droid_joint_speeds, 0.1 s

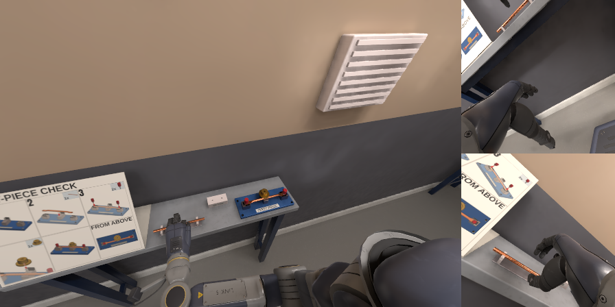R joints -15 15 -66 89 -63 -83 83, 411 101 945, 64 0 -77, 77 0 64, 42, tips 15 18 124, 24 75 125, 6 76 125, -10 41 66, -21 39 60. L joints 1 -53 -6 86 25 19 -23, 169 173 697, 23 0 -97, -97 -8 -23, 96, tips 15 12 123, 21 -106 124, 4 -106 125, -13 -107 122, -28 -104 102. Torso joints 654. Base. Head -15 40. Camera 113 -21 1525, 74 -20 -64, -26 -97 0

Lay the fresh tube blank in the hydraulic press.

[0.05, 0.01, 0.02, -0.10, 0.00, 0.10, 0.07, 0.57, 0.000, 0.009, 0.000, 0.000, -0.010, 0.000, 0.003, -0.015, 0.002, 0.000, 0.000, 0.000, 0.000, 0.000, 0.000, 0.00, 0.00, 0.00, 0.00, 0.00, 0.00, 0.00, 0.00, 0.000, 0.000, 0.000, 0.000, 0.000, 0.000, 0.000, 0.000, 0.000, 0.000, 0.000, 0.000, 0.000, 0.000, 0.000, 0.000, 0.000, 0.000, 0.00, 0.00, 0.00]
